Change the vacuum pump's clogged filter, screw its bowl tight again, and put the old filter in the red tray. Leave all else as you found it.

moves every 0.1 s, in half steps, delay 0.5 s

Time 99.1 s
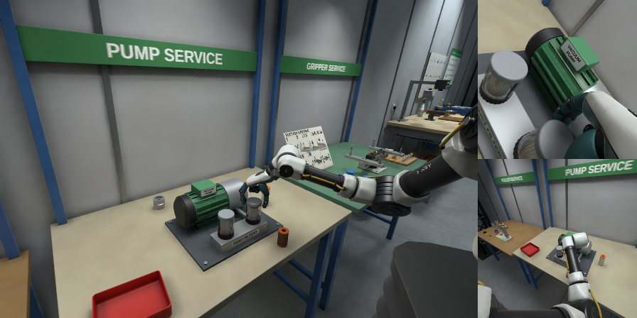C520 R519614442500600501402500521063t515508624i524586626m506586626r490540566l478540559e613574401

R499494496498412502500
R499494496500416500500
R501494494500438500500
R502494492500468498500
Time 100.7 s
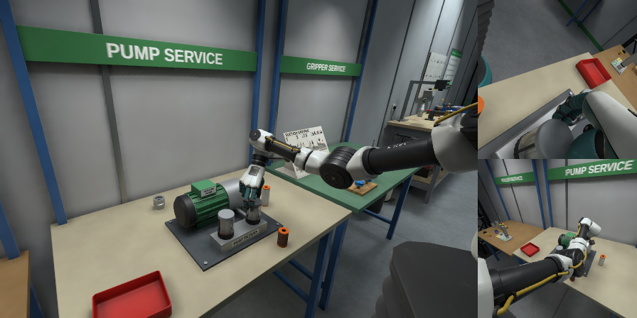C520 R518614442500600500455500411063t515508624i524586626m506586626r490540566l478540559e576560404

hold
R503494496500504500500t500505500i500495500m500495500
Rt500504500i500495500m500494500
R503496496500504500500t500504500i500495500m500498500
R503496496500504500500t500501500i500499500
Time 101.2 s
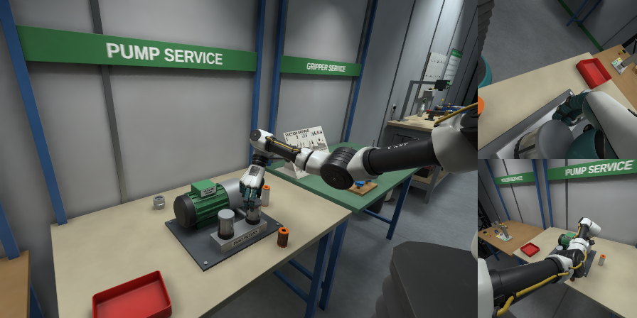C520 R519614442500600500455500411061t515509624i524585626m506584626r490540566l478540559e576560404

R503496496500506500500t501512499i499495499m500494498r500500499l500500499
R502496498500512500500t502524496i498489499m500488497r500500497l500500497
R502496498502534500500t503532492i498484497m499484495l501500497
R502496498502558500500t503531493r500500497
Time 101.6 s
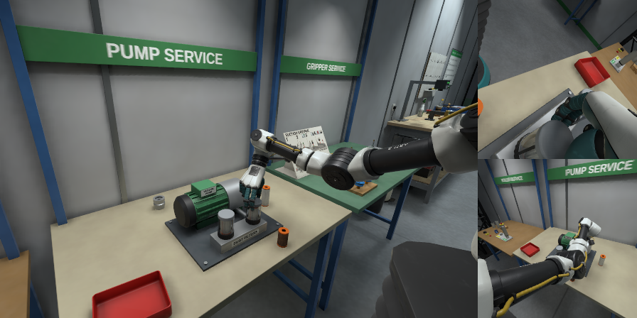C520 R519614441500600500453500412053t515513624i524580626m506580626r490540566l478540559e577561404

R502496498502580500500t502531492i498482497m499482495r500500497l501501498
R502496498500594502500t502531492l500501498
R502496498500598502500r500500497l500500498
R503496496500598502500r500500497l500500498
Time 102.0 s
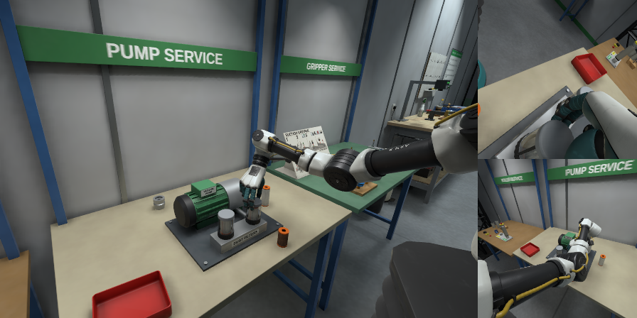C520 R519614442500600500447500415050t515515624i524580625m506580625r490540564l478540557e579562404

R501496496500596502500
R500496498502594502500r500501498l500501498
R500496498502594500500
R500496498502600500500
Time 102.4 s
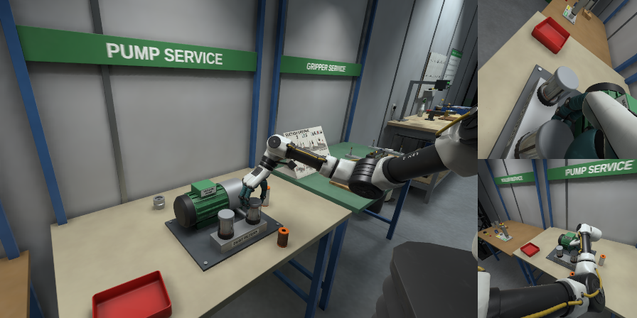C520 R519614442501600500407501464049t515516624i524580625m505579625r490540561l479540555e604569405

R500496498500606500500r500501499l500501499
R500494498500612500500
R500494500502616500500
R500494500502616498500t501531492m501483496r499501499
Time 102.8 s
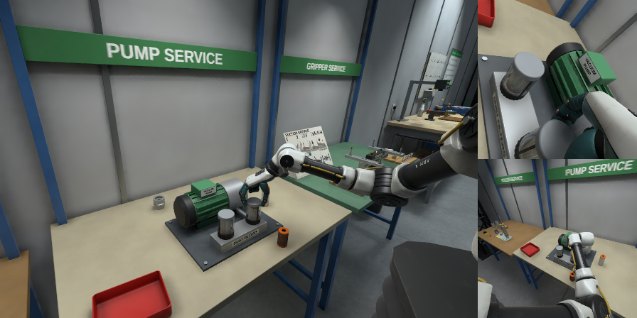C520 R519614441500600500404500527049t515516624i524580625m505579625r490540558l478541552e613576400

R500494498500616498500
R500494498500598498500
R500494498502570498500
R502494498502548498500
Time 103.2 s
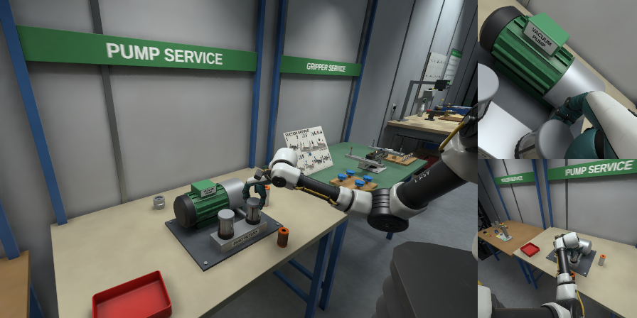C520 R519614441499600499441500580049t516515624i524580625m505579625r490541557l478542551e606584389

R502494498500540498500
R502494498500538500500
R502494498500538500500
R502494498500538500500
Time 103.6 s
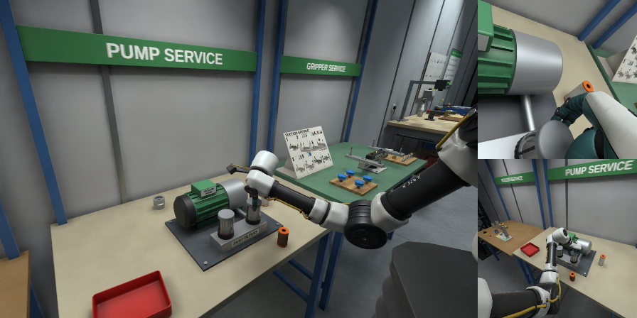C520 R519614441499600500509500600049t514515624i524579625m506579625r490542556l478542551e585587377

R502494498500540500500
R502494498500538500500t504533492r500501499
R502494498500538500500
R502494498500538500500
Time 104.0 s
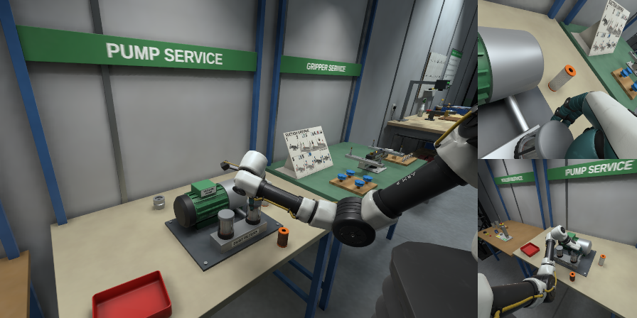C520 R519614441499600500540500592049t514515624i524579625m507579625r490542556l478542551e575584375

R502494498500540500500
R502494498500538500500
R502494498500534500500
R502494498500532500500
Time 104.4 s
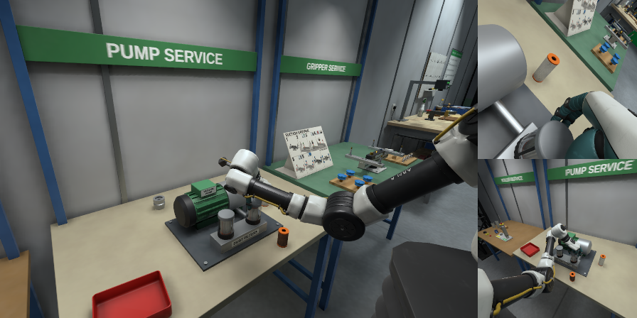C520 R519614441500600500563500578049t514515624i524579625m507578625r490543556l478542551e568580376

R502494498500532500500
R502494498500534500500
R502494498500534500500
R502494498500532500500
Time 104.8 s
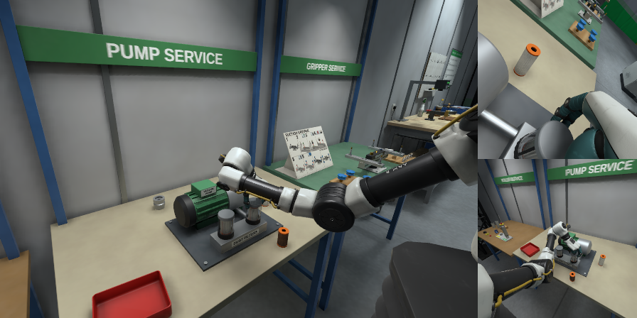C520 R519614441500600500579500561049t514514624i524579625m506578625r490543556l478542551e564576377

R502494498500526500500
hold
hold
hold
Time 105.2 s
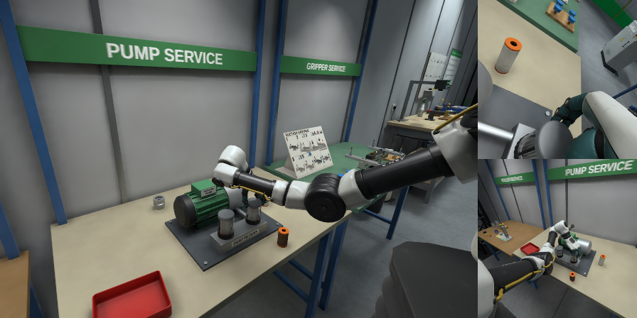C520 R519614441500600500591500542049t514514624i524579625m506578625r490543556l478542551e558570379

R502496498t503519497i499491499m500491498
R502498498t500502500i500499500m500499500
R502498498500494500500t500498500i500502500m500502500
R502498498500484500500t500497500i500504500m500504500
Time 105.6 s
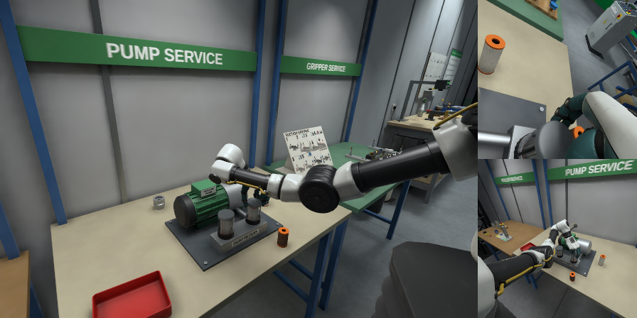C520 R519614441500600500596500528049t514514624i524579625m506578625r490543556l478542551e555565381

R502498498500460500500t500492500i500509500m500508500r500499502l500499501
R503498496500434500500t501494500i500506500m500508500r500499504l500498503
R501498496500410500500t501496500i499503500m500503500l501498506
R501496496500394500500t501501500i499499500r500499506l500499504
R503496496502386500500l500500502
R503496496502384500500t500502500r500500503l500500502
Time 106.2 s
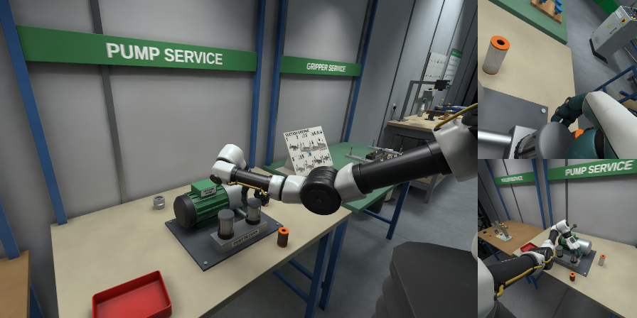C520 R519614442500600500594500535056t514510625i524581625m506581626r490543556l478542551e556566380

R501498496500384500500r500500502
R500498498500382500500r500500502
R500496498500384502500l501500501
R500496498500384502500r500500502l501500501
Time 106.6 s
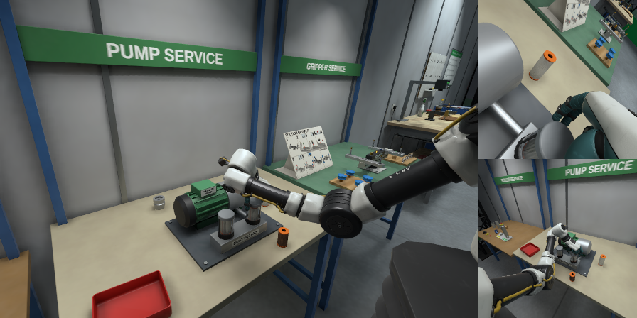C520 R519614442500600500545500589064t515507625i524586625m506586626r490541563l478540556e573583375

R501496496500382502500r500499501
R501496496500384502500
R500496498498394502500l500499501
R500496500498402502500
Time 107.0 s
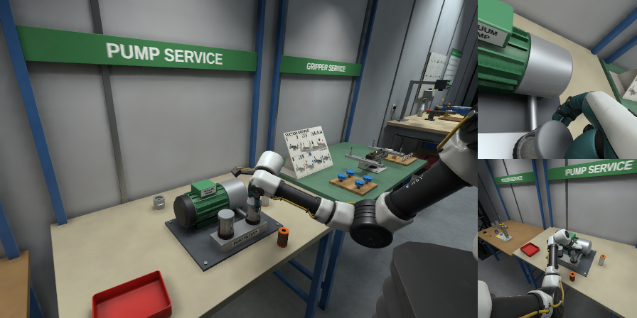C520 R519614442501600500476500597063t515507625i524585626m506586626r490541565l478540558e590588378

R500496500498408502500
R498496500498408502500
R500496500498408500500
R500496500498406500500
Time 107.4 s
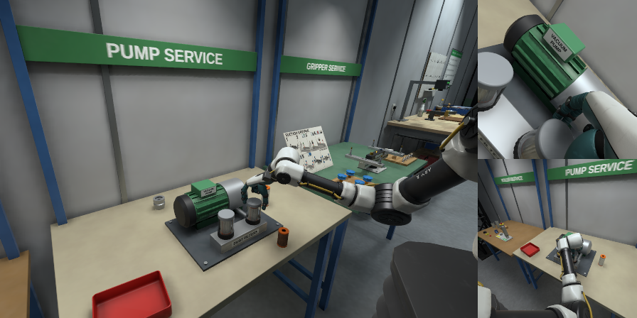C520 R519614442500600501413500550063t515508625i523585626m506586626r490540566l479540559e610582393

R500494500498404500500
R498494498498406500500
R499496496500412500500
R499496496500418500500
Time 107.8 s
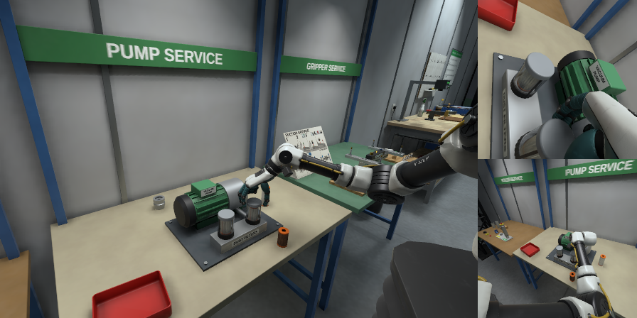C520 R519614442500600501402501480063t515508625i523585626m506586626r490540566l478539560e609571405

R501494494500442500500
R502492492498472498500
R505496495
hold
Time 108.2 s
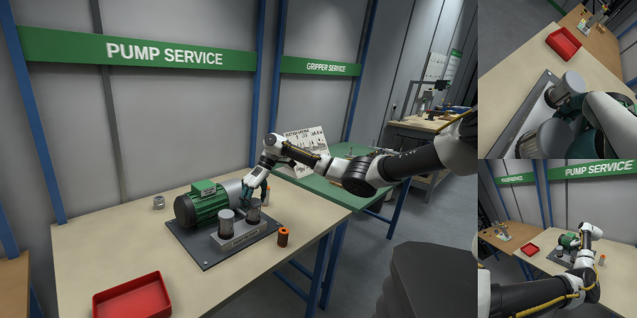C520 R519614442500600500428500430063t515508625i523585626m506586626r490540566l478539560e593567405

R503496496500500500500
hold
hold
hold
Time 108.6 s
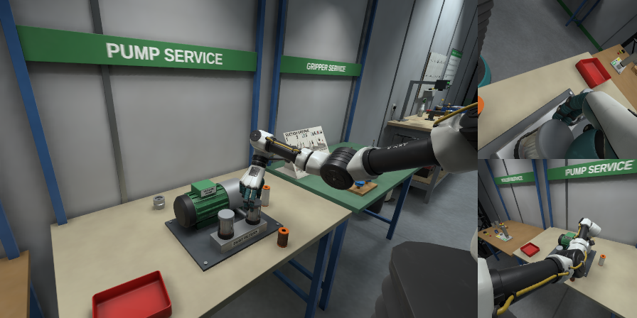C520 R519614442500600500455500411063t515508625i523585626m506586626r490540566l478539560e576560404

hold
R505494497
hold
hold
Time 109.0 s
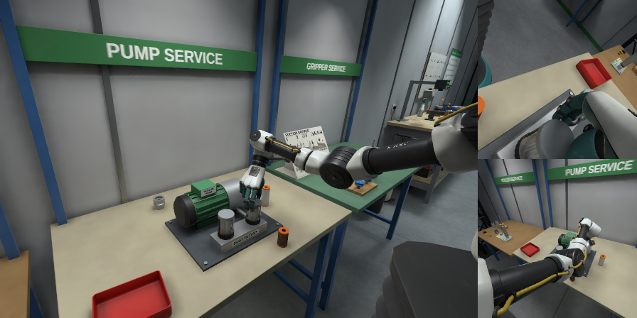C520 R519614442500600500455499411063t515508625i523585626m506586626r490540566l478539560e576560404

hold
R501496496502502500500t500504500i500495500m500495500
hold
R503496496500504500500t500504500m500495500
Rt500504500i500501500m500499500
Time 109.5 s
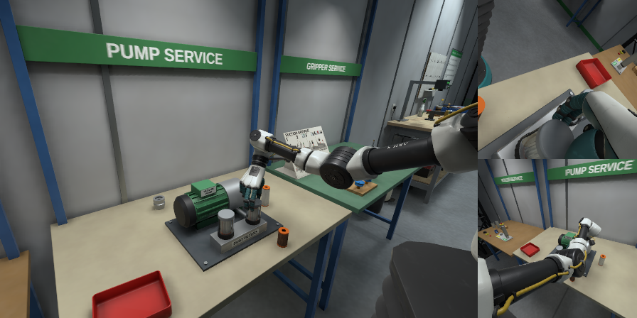C520 R519614442500600500455500411063t515508625i523585626m506586626r490540566l478539560e576560404

R502494498500504500500t500504500i500501500
R502494498500504500500t500504500
R502496498500506500500t500504500
R503496496500512500500t500499500
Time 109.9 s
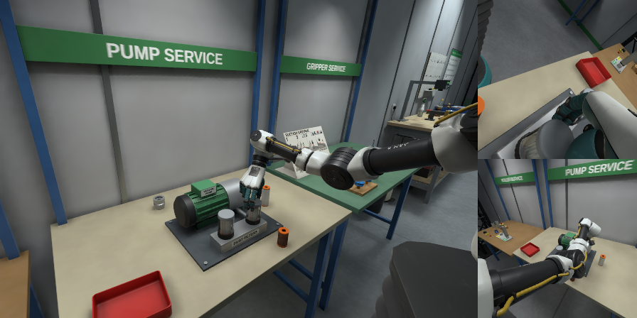C520 R519614442500600500454500411057t515511625i524582626m506582626r490540566l478539560e577560404

R503496496502534500500t500510499i500494500m500493499r500501499l501500499
R502496498502558500500t502522496i499488499m500487497r500500497l501500497
R505496497500580500500t503532492i499484498m500483496
R505496497500594500500t503530492r500500497
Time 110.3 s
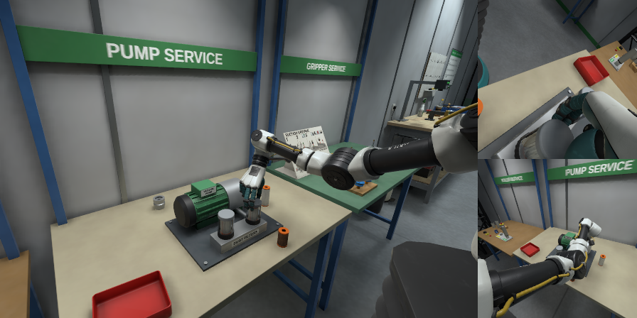C520 R519614442500600500451500413054t515514625i524583626m506583626r490540566l478539560e578561404

R503496496500598502500t503531491i498483497m499482495r500500497l501501497
R501496496500596502500t504530492i498482497
R501496496502594502500r500500497
R499496496502596500500r500500497l500500498
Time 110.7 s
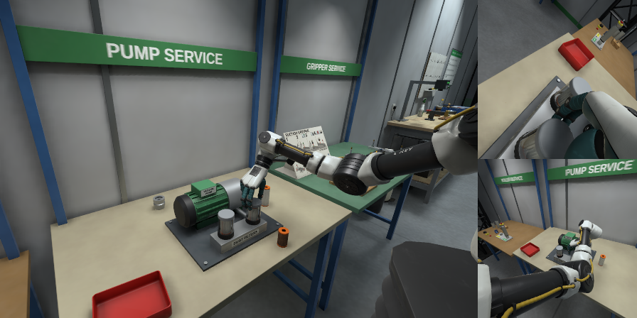C520 R519614442501600501429501429050t515517624i524582626m507581625r490540564l479539558e587565405

R499496496500594500500
R498496498500598502500m500483496r500501497l500500498
R498496498502606502500
R498494500502612500500
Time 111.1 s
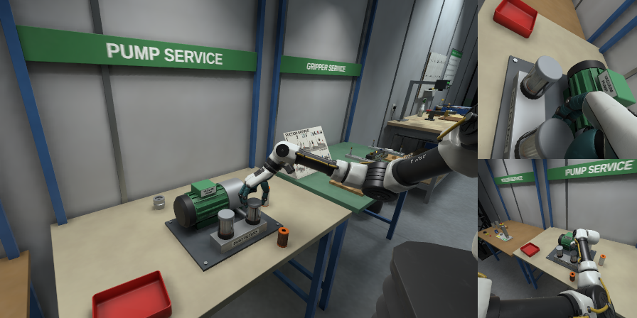C520 R519614442501600500400500496049t515517624i524581625m506581625r490540561l479540555e611571404

R498494500500616498500t501532491i498484498r499501499l500501499
R498494500500616498500
R498494500502618498500
R500494500502600498500m500486496r500502499l500501499
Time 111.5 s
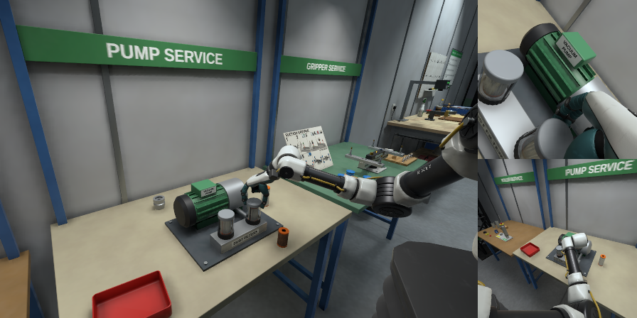C520 R519614442500600499414500551049t516517624i524581625m506580625r490540558l479540552e612578397

R500494500502570498500
R502494502500548498500
R502494502500542498500
R502494502500540498500
